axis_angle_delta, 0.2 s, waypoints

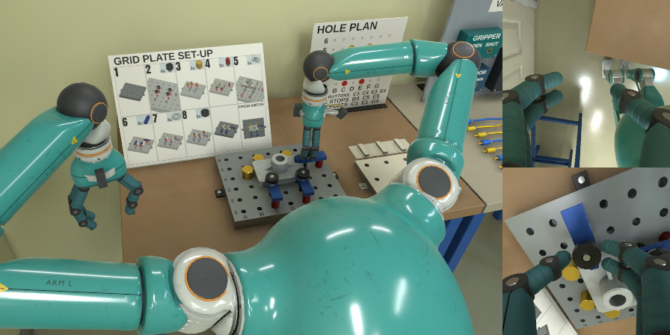R 427 -224 93, 0 0 -100, -86 52 0, 34, tips 0 -26 145, 12 24 147, -12 25 146. L 339 299 187, 0 0 -100, -10 -99 0, 54, tips 0 36 145, 12 -34 146, -12 -35 146. Base. Camera -269 360 787, 65 -39 -65, -49 -87 3

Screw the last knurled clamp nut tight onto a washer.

right position: -0.1 0.0 0.0; rotation: 0.00 0.00 1.00 27.0; gripper: 3.4; thumb: 0.0 0.0 0.0; index: 0.0 0.0 0.0; middle: 0.0 0.0 0.0
left position: 0.0 0.0 0.0; rotation: 0.14 0.98 0.16 0.7; gripper: 5.5; thumb: 0.0 0.1 0.0; index: 0.0 0.0 0.0; middle: 0.0 -0.1 0.0
base: 0.0 0.0 0.0
